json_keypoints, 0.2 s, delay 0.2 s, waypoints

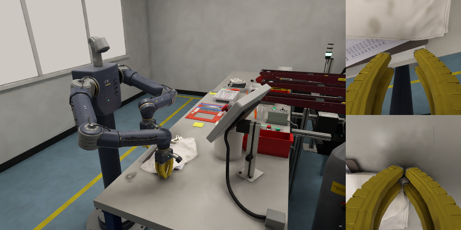R 590 -351 870, 0 0 -100, -37 -93 0, 2. L 444 -206 960, 0 0 -100, -30 -95 0, 38. Camera 973 -1339 1661, -29 88 -38, 95 31 -3
{"right": {"points": [589.9, -351.4, 990.3, 593.7, -340.9, 870.3, 585.6, -361.4, 870.3]}, "left": {"points": [443.9, -206.4, 1079.5, 435.2, -233.5, 959.4, 452.4, -178.4, 959.6]}}

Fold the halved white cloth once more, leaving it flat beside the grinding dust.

{"right": {"points": [589.9, -351.4, 990.3, 593.5, -341.8, 870.3, 586.1, -360.3, 870.3]}, "left": {"points": [419.6, -264.0, 1048.8, 409.3, -290.1, 928.9, 429.7, -237.9, 928.8]}}
